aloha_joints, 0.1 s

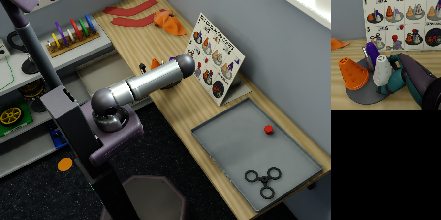R joints 10 90 44 114 8 -75 3, 481 259 30, 34 57 -74, 89 -45 7, 75, tips 16 1 124, 24 90 125, 6 92 125, -10 41 60, -21 40 55. Torso joints 782. Base. Camera -191 -992 1434, 29 58 -76, 79 -60 -16
[0.181, 1.571, 0.764, 1.993, 0.148, -1.308, 0.048, 0.78, 0.016, 0.001, 0.124, 0.024, 0.090, 0.125, 0.006, 0.092, 0.125, -0.010, 0.041, 0.060, -0.021, 0.040, 0.055, 0.782, 0.000, 0.000, 0.000]

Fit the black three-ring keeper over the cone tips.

[0.181, 1.571, 0.764, 1.993, 0.148, -1.308, 0.048, 0.95, 0.016, -0.007, 0.124, 0.024, 0.099, 0.125, 0.006, 0.100, 0.125, -0.010, 0.041, 0.063, -0.021, 0.040, 0.057, 0.782, 0.000, 0.000, 0.000]
